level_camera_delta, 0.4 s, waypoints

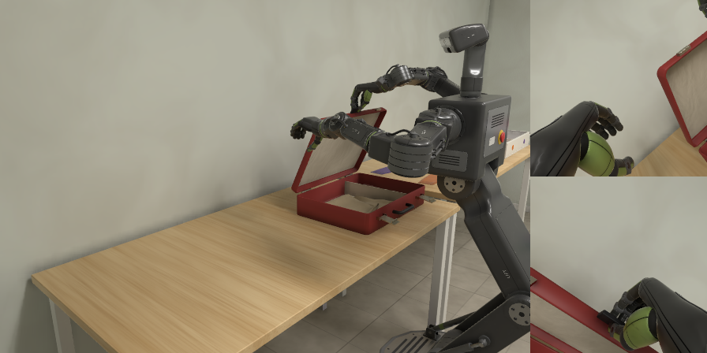R 364 202 1759, -32 90 31, -65 -44 62, 4, tips 15 34 124, 21 53 125, 4 53 125, -12 58 121, -28 50 109. L 132 276 1437, -32 76 56, 40 64 -65, 42, tips 15 -18 125, 21 -76 125, 4 -75 125, -13 -76 121, -28 -78 109. Base. Camera 628, -1 26 96, 100 2 0

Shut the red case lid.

R521512481503500504496t501510496i499496499m500497499r500500500l500500500 L500500500500500500499t500500500i500500500m500500500r500500500l500501500 B500500500
